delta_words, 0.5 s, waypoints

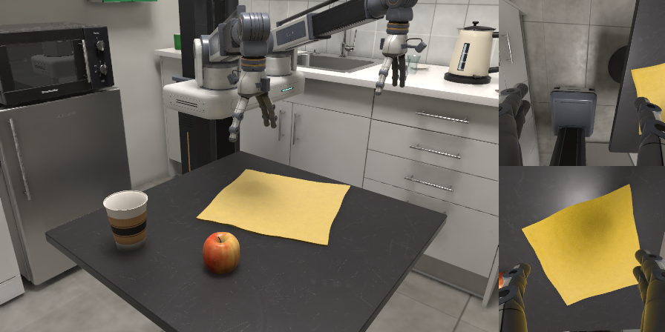R 11 319 983, 0 100 0, 64 0 77, 126, tips 0 -75 146, 12 74 147, -12 74 147. L 414 253 1193, 0 100 0, -64 0 -77, 126, tips 0 75 145, 12 -74 147, -12 -74 147. Camera 518, 0 39 92, 100 -1 0

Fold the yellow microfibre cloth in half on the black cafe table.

R right 5 down 10 near 20 cw 10 close 20t500513500i500486500m500486500 L left 40 down 20 near 20 cw 10 close 20t500487500i500514500m500514500
